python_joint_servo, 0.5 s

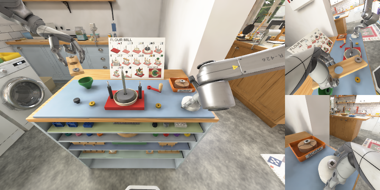R joints 118 73 -109 138 -118 85 -14, 510 -252 36, 47 22 -85, 43 -90 0, 72, tips 9 -10 133, 16 111 134, 7 47 80, -11 43 71. L joints 118 87 -96 92 145 -73 -22, 576 331 222, -21 -16 -97, -59 81 -1, 43, tips 14 -20 134, 25 -79 135, 7 -80 135, -11 -47 60. Torso joints 552. Camera 140 2 381, 77 1 -63, 2 -100 0
right.servo_j([2.053, 1.275, -1.905, 2.412, -2.057, 1.481, -0.251])
right.gripper.move(0.072)
right.move_thumb(0.009, -0.010, 0.133)
right.move_index(0.016, 0.111, 0.134)
right.move_middle(0.007, 0.047, 0.080)
right.move_ring(-0.011, 0.043, 0.071)
left.servo_j([2.051, 1.513, -1.668, 1.610, 2.526, -1.276, -0.383])
left.gripper.move(0.043)
left.move_thumb(0.014, -0.020, 0.134)
left.move_index(0.025, -0.079, 0.135)
left.move_middle(0.007, -0.080, 0.135)
left.move_ring(-0.011, -0.047, 0.060)
torso.move(0.552)

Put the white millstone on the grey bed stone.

right.servo_j([2.052, 1.275, -1.905, 2.410, -2.058, 1.480, -0.252])
right.gripper.move(0.067)
right.move_thumb(0.008, -0.010, 0.134)
right.move_index(0.016, 0.100, 0.136)
right.move_middle(0.007, 0.047, 0.079)
left.servo_j([2.051, 1.512, -1.668, 1.609, 2.526, -1.277, -0.383])
left.gripper.move(0.028)
left.move_thumb(0.015, -0.038, 0.131)
left.move_index(0.025, -0.071, 0.134)
left.move_middle(0.006, -0.071, 0.133)
